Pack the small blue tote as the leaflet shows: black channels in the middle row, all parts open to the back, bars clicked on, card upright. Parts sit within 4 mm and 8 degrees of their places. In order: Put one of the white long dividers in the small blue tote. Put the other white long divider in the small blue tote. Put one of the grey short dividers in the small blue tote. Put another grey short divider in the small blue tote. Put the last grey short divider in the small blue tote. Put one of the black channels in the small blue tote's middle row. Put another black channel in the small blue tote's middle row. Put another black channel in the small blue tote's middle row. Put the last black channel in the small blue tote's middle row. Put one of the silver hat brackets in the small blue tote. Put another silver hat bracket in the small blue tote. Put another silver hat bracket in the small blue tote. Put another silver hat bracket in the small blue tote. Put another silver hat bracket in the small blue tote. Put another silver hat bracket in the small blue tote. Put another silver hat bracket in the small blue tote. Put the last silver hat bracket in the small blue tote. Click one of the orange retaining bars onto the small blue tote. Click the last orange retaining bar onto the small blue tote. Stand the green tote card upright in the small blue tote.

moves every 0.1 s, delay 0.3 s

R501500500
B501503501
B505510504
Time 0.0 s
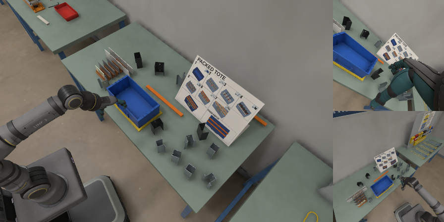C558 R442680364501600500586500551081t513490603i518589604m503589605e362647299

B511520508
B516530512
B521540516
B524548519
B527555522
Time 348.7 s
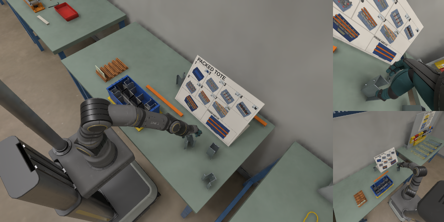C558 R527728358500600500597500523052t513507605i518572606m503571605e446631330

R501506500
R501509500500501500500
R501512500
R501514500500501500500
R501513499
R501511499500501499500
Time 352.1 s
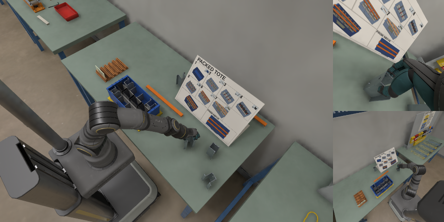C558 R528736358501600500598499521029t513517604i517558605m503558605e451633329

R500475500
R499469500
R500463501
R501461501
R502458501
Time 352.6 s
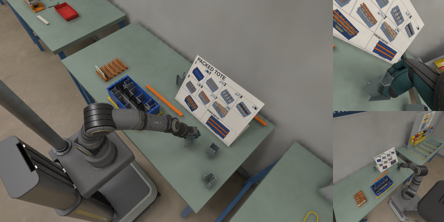C558 R528730358501600499598499521029t513517604i517558605m503558605e447632327

R502457502
R499460503500498501500
R496466505500495501500
R491478509500490501500
R487488513500486500500
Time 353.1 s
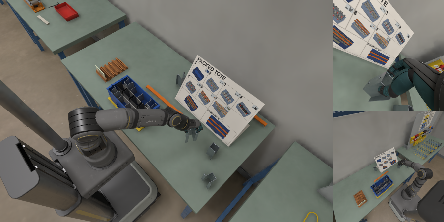C558 R528712358501600499598499521029t513517604i517558605m503558605e439630322

R484496517500482500500
R483499519500481500500
R482500519500480500500
R482500519501481500500
R480500519501481500500
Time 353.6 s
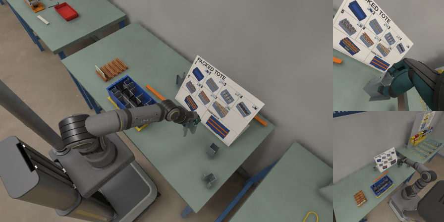C558 R524703362501600499593500536028t513517604i517558605m503558605e435631315

R480499519500481501500e509515476
R481499518500480501500e511516478
R482499518500480501500e513516481
R482499519501481500500e513514484
R482499519500481500500
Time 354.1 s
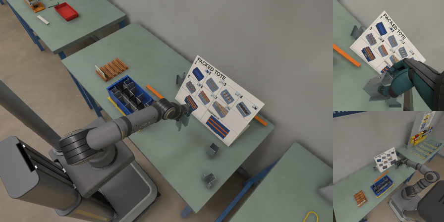C558 R516703370501600500581499559028t513517604i517558605m503558605e437636306

R481500519500481500500
R481500518500480501500
R481500519500480501500
R482499519500481500500
R482500519500481500500
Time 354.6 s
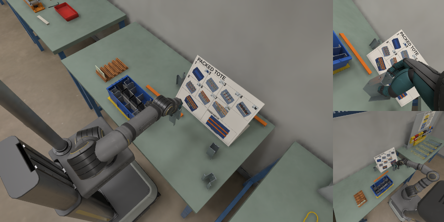C558 R507703378501600500557499582028t513517604i517558605m503558605e443642299

R481500519501481500500
R481500520501481501500
R481500520500481501500
R482499520500481500500
R482499519500480500500
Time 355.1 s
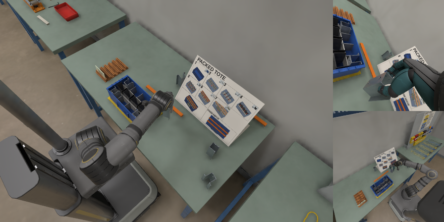C558 R498703387501600500530499595028t513517604i517558605m503558605e450647297

R482498518500480500500
R482498517500481501500e522514509
R483499517500481501500
R483500517501481500500
R482500518500481500500
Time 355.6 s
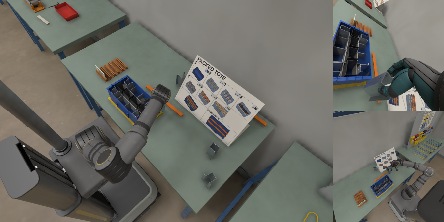C558 R490703395501600501501499600028t513517604i517558605m503558605e459652299

R481500519500481500500
R481500519500481500500
R482500519500481500500
R483499520501481500500
R483499520500480500500
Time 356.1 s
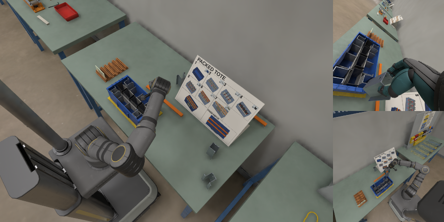C558 R482703403500600501472499596028t513517604i517558605m503558605e468657305

R482498519500480500500
R480499518500482500500
R481501517500486500500
R483505515500490500500
R486508513
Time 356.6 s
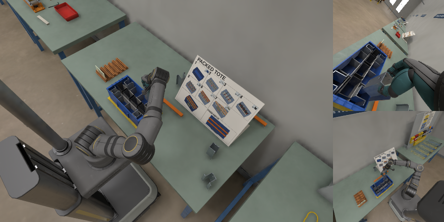C558 R475703411500600501447499585028t513517604i517558605m503558605e475660315

R489509511
R491507509
R494504506
hold
R499500501
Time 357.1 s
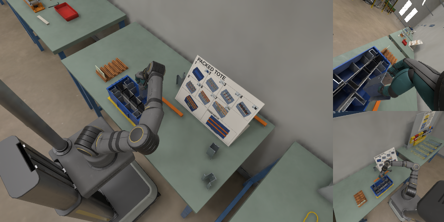C558 R467706419500600500433500574028t513517604i517558605m503558605e478661324

hold
hold
R499500499501500500500
R499501499e502504498
R498503500502499499500
R498505501502499498500
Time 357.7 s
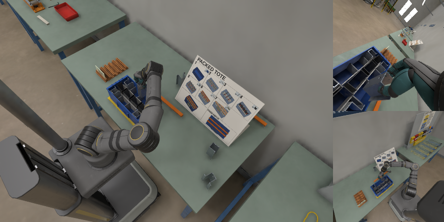C558 R465707420500600501433499574028t513517604i517558605m503558605e479661325

R498508502
R499510501501500498500
R500511500
R501511500
R501511500
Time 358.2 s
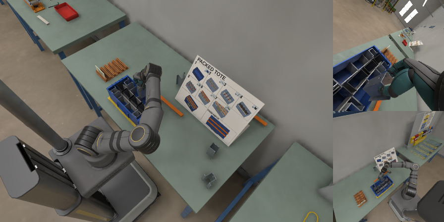C558 R465709420501600503433499574028t513517604i517558605m503558605e479662324

R501512500
R501512500
R501510500
R500507500
hold
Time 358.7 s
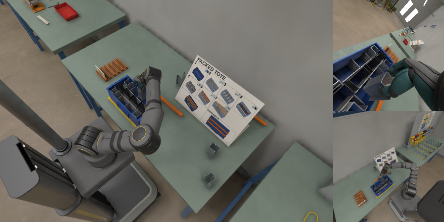C558 R465715421502600503433499574028t513517604i517558605m503558605e480663324

R500501500
hold
hold
hold
R500500500
R501502500
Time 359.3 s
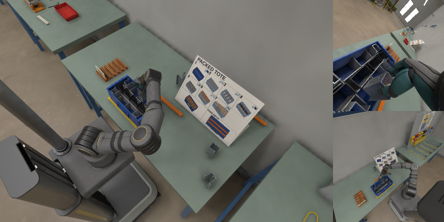C558 R465718421503600503433499574028t513517604i517558605m503558605e480664324

R501504500
R500505500
R500505499
R500505499
R501505499
R501506500
R500506500
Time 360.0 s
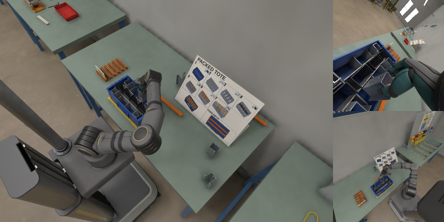C558 R465720421503600503433499574028t513517604i517558605m503558605e480665325

R500506499
R500506499
R501506500
R500506500
R500506500
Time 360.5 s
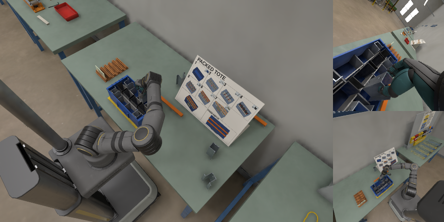C558 R465723421503600503433499574028t513517604i517558605m503558605e481666325

R500506500
R500506500
R500506499
R500506499
R500505500
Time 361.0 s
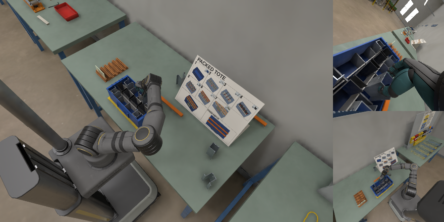C558 R465726421503600503433499574028t513517604i517558605m503558605e481666325

R500505501
R500505501
R501506501
R501506500
R501505500
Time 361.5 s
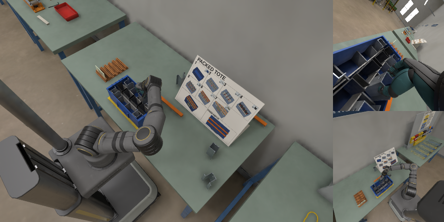C558 R465729421503600503433499574028t513517604i517558605m503558605e482667325

R500505499
R500505499
R500505500t500520495i500488497m501492497
R500505500
R500506500
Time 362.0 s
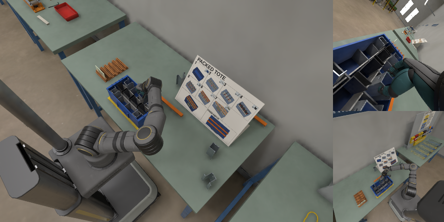C558 R465732421503600503433499574028t513517604i517558605m503558605e482668326

R500506500
R500505500
hold
R500499500
hold
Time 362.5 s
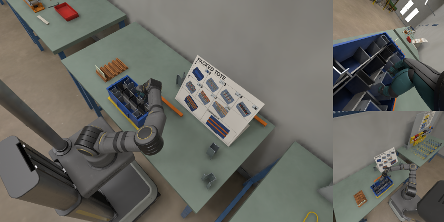C558 R465734421503600503433499574028t512517604i517558605m504558605e483669326

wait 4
Rt501512498i500493499m500495499
R500500500t500502500i500499500m500499500
Rt500499500i500501500m500501500
Rt500499500i500502500m500502500
Rt500499500i500502500m500502500
Rt500498500i500503500m500503500
Rt500496500i500506500m500506500
hold
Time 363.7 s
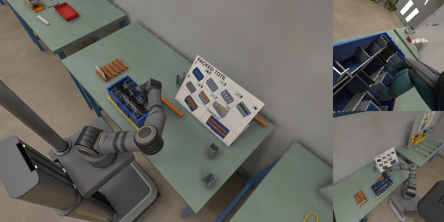C558 R465735421503600503433499574033t512514605i518560606m504560605e483669326

Rt501499500
hold
hold
Rt500501500
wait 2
R500498500
R500497500
R500494500
R500491500
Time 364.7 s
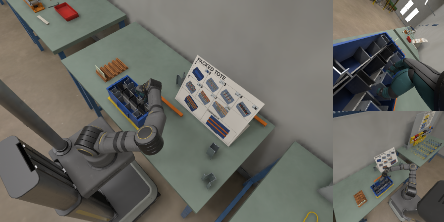C558 R465735421503600503433499574041t513512605i518566606m504566606e483669326

R501488500
R501487500
R501486500
R500487499
R500491499
